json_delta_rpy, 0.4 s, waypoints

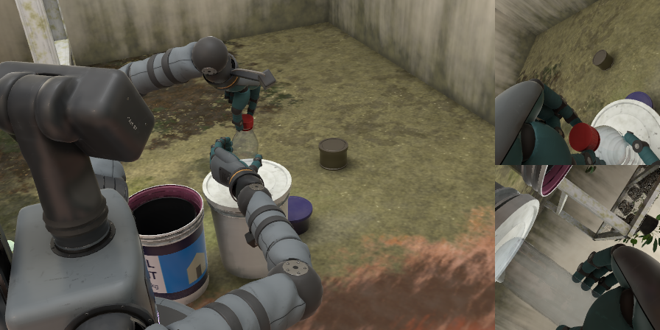R 360 401 338, 62 78 -9, -79 62 -1, 52, tips 15 13 125, 21 82 126, 4 80 126, -12 77 121, -28 75 109. L 371 392 431, -6 19 -98, -71 -70 -9, 15, tips 15 -25 124, 15 -67 126, 6 -43 67, -10 -40 60, -21 -39 54. Camera 132 -583 927, 20 83 -52, 95 -28 -9

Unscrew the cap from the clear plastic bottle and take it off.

{"right": {"position": {"x": 0.1, "y": 0.0, "z": 0.1}, "grip": 0.66, "thumb": {"thumb_x": -0.1, "thumb_y": -7.1, "thumb_z": -0.1}, "index": {"index_x": 0.0, "index_y": 7.0, "index_z": -0.1}, "middle": {"middle_x": 0.0, "middle_y": 7.6, "middle_z": 0.0}, "ring": {"ring_x": 0.5, "ring_y": 7.8, "ring_z": 0.0}, "little": {"little_x": 0.0, "little_y": 8.8, "little_z": 0.0}}, "left": {"position": {"x": 0.0, "y": 0.0, "z": -0.1}, "grip": 0.00, "thumb": {"thumb_x": 0.0, "thumb_y": -7.9, "thumb_z": -2.0}, "index": {"index_x": 0.7, "index_y": 6.9, "index_z": -1.3}, "middle": {"middle_x": 0.0, "middle_y": -1.0, "middle_z": -2.5}, "ring": {"ring_x": -1.0, "ring_y": -1.7, "ring_z": -2.7}, "little": {"little_x": 0.0, "little_y": -1.0, "little_z": -1.7}}}
